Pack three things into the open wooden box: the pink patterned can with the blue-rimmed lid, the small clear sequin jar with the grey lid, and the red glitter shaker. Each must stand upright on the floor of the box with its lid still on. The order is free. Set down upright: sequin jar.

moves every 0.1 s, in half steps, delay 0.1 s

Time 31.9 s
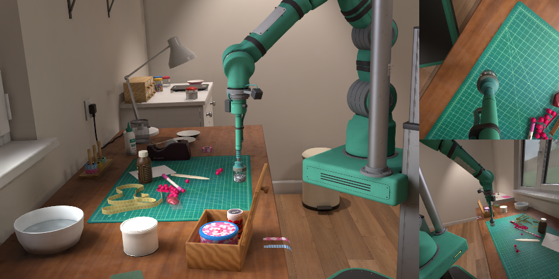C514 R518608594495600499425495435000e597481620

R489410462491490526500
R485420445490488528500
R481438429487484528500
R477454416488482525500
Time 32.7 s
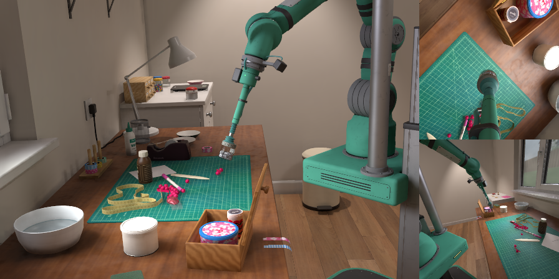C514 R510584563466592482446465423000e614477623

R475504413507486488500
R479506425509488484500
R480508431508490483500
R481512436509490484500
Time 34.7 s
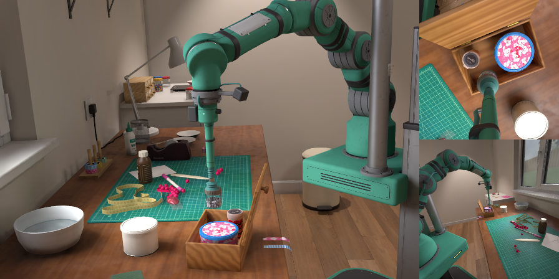C514 R498600520500600500459500409000e570505582

R500550500
R501554502
R501554502
R500546500
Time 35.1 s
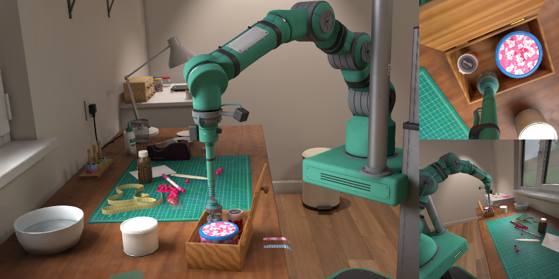C514 R498613520500600500459500409000e568508580

R498536501
R499526503
R501520502
R500512500
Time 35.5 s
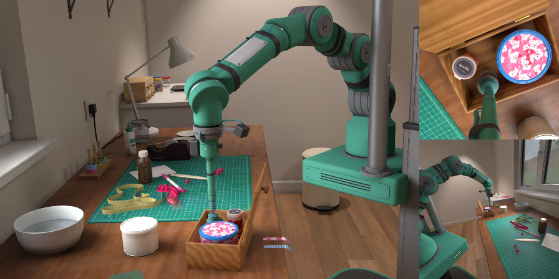C514 R498620520500600500459500409000e567511579

R500510500
hold
R501502502
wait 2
R501500502502500499530
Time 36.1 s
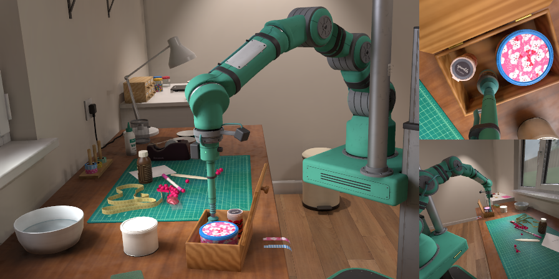C514 R498622520500600499459499409000e567512579

hold
R501496502
R501490502
R501468502
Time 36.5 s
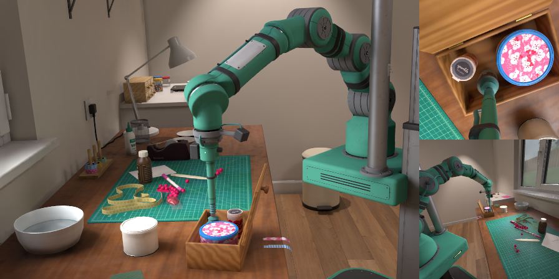C514 R498622520501600500459501409040e567512578

R501444502498500501500
R501420502494500506500
R498406501490500514500
R499404498483500521500
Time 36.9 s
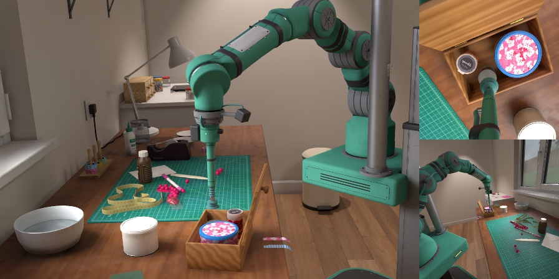C514 R498611520498600498459498409040e570507581

R498412497480500523500
R494414494478500525500
R492416491479500526500
R492424491483500521500
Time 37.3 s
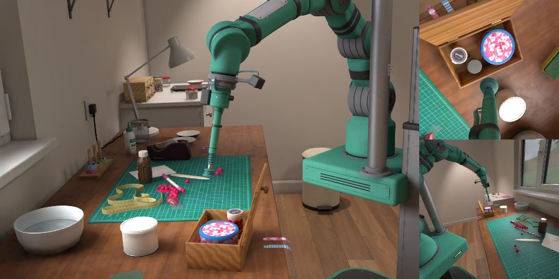C514 R497591518481597484461477411040e582492592

R492438491487498513500
R494464494493500507500
hold
R501496502
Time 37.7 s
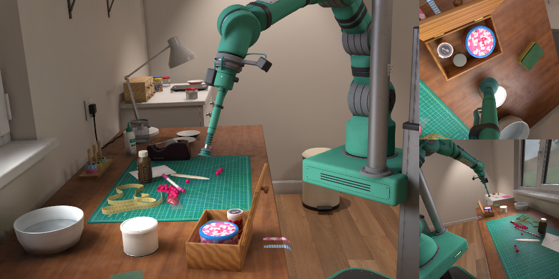C514 R495579516470592474464464414040e589487598

R501496502
hold
hold
hold
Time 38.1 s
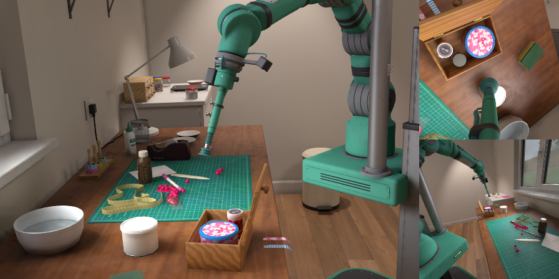C514 R495578516470592474464464414040e590487598

hold
hold
hold
hold
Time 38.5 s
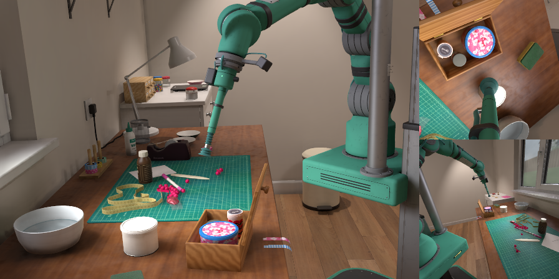C514 R495578516470592474464464414040e590487598

hold
hold
hold
hold
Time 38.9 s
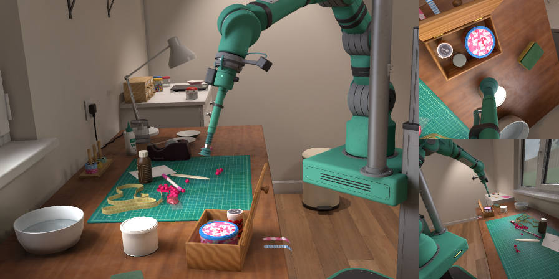C514 R495578516470592474464464414040e590487598

done
